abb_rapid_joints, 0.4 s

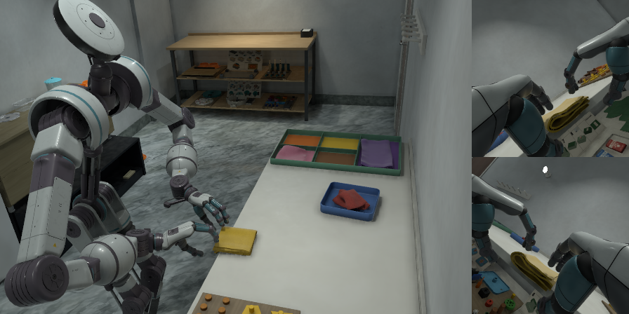R joints 36 60 -91 128 -71 -59 109, 410 -105 28, 65 26 -71, 66 27 71, 66, tips 21 15 153, 30 101 154, 6 101 154. L joints 29 53 -78 126 -68 -44 100, 420 20 28, 60 -37 -71, -60 38 -71, 65, tips 21 -15 153, 30 -100 155, 6 -101 155. Torso joints 530. Base. Camera 842 -1306 1024, -21 87 -45, 98 20 -7
T_ROB_R: MoveAbsJ [36.1,60.3,-90.6,128.3,-71.0,-59.3,109.3], vmax, fine, tool0;
T_ROB_R: g_MoveTo 65.9;
T_ROB_R: Set_thumb [21.4,14.7,152.9];
T_ROB_R: Set_index [29.9,101.1,154.2];
T_ROB_R: Set_middle [5.6,101.0,153.9];
T_ROB_L: MoveAbsJ [28.6,52.9,-77.5,126.2,-68.2,-43.7,100.2], vmax, fine, tool0;
T_ROB_L: g_MoveTo 65.4;
T_ROB_L: Set_thumb [21.2,-15.0,153.1];
T_ROB_L: Set_index [30.1,-100.5,154.6];
T_ROB_L: Set_middle [5.6,-101.1,154.6];
Set_torso [529.9];
Set_base [0.0,0.0,0.0];

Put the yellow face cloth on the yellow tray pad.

T_ROB_R: MoveAbsJ [36.4,59.8,-90.5,127.7,-70.8,-58.9,109.2], vmax, fine, tool0;
T_ROB_R: g_MoveTo 66.3;
T_ROB_R: Set_thumb [21.5,14.5,152.9];
T_ROB_R: Set_index [29.9,101.3,154.2];
T_ROB_R: Set_middle [5.7,101.1,154.0];
T_ROB_L: MoveAbsJ [29.5,52.2,-78.4,125.6,-67.8,-44.0,100.2], vmax, fine, tool0;
T_ROB_L: Set_thumb [21.3,-14.7,153.1];
T_ROB_L: Set_middle [5.6,-101.4,154.7];
Set_base [0.1,-0.1,0.0];
